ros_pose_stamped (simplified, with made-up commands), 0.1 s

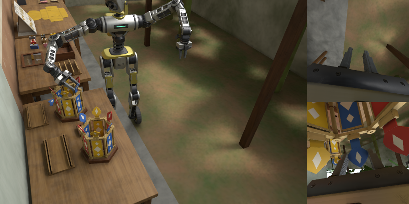R 517 -425 262, 48 68 -56, -81 59 1, 53. L 452 393 340, 1 0 -100, -7 100 0, 30. Base. Camera 1920 -434 1233, -72 30 -63, 34 94 5
right_pose: {position: {x: 0.5166, y: -0.4249, z: 0.2615}, orientation: {x: -0.397, y: 0.787, z: 0.218, w: 0.418}}
right_gripper: {position: 0.0528}
left_pose: {position: {x: 0.4521, y: 0.3930, z: 0.3396}, orientation: {x: -0.035, y: 0.999, z: 0.001, w: 0.004}}
left_gripper: {position: 0.0296}
base: {forward: 0.0000, left: 0.0000, turn_left: 0.000}

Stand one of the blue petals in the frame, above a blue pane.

right_pose: {position: {x: 0.5166, y: -0.4249, z: 0.2595}, orientation: {x: -0.397, y: 0.787, z: 0.219, w: 0.418}}
right_gripper: {position: 0.0480}
